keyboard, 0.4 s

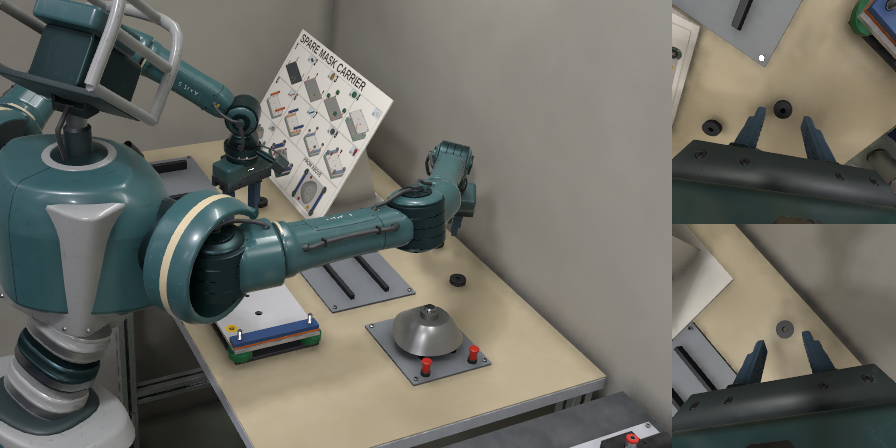R 259 943 1624, 3 90 43, 100 0 -6, 50. L -122 947 1641, 0 100 0, -68 0 -73, 50. Base. Camera 1002, 3 50 86, 100 -6 0

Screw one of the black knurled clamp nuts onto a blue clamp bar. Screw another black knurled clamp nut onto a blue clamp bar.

R> a2 w4
